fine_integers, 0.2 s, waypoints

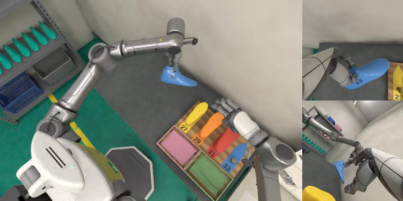R 599 -278 317, 26 63 -73, 13 73 67, 78, tips 11 4 134, 25 98 136, 6 99 136, -11 99 131. L 713 34 246, -47 -32 -82, -67 -47 57, 22, tips 16 -33 134, 25 -70 135, 6 -72 135, -11 -70 131. Base. Camera 274 -237 978, 26 31 -91, 65 -76 -7
59857,-27752,31684,3143,27368,10418,7833,1092,392,13419,2530,9834,13564,638,9855,13571,-1128,9903,13115,71318,3415,24589,22915,-11978,-3847,2227,1566,-3266,13360,2522,-7031,13480,578,-7196,13541,-1114,-7011,13060,0,0,0

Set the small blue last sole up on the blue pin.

60053,-26463,32146,3256,26897,11238,7856,1119,360,13420,2525,9768,13562,635,9870,13573,-1125,9918,13115,70938,3072,25324,21924,-10912,-3683,728,1566,-6566,11959,2308,-5139,12831,566,-5953,13068,-1099,-6641,12999,19,12,1
